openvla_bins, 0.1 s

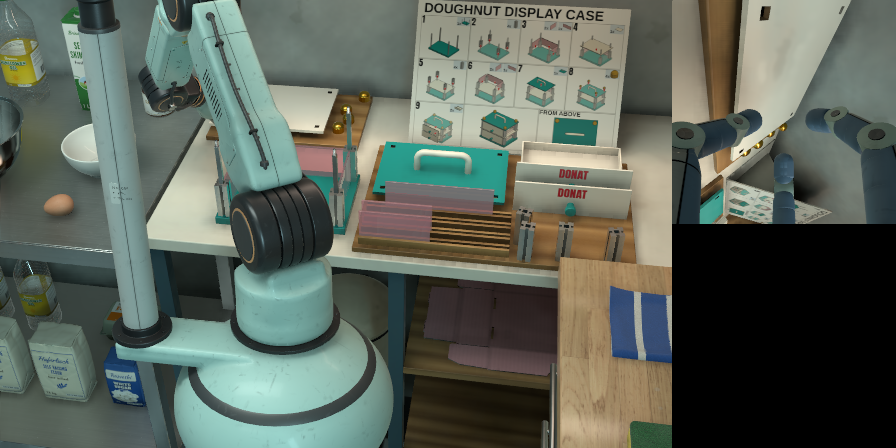R -196 -256 1943, 49 -1 87, 27 -95 -16, 42, tips 0 -29 146, 25 14 147, -25 14 147. Base. Camera 1088, -3 -79 -61

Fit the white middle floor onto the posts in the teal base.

128 135 133 129 128 127 75 128 128 128 128 128 128 128 128 128 128 128 128
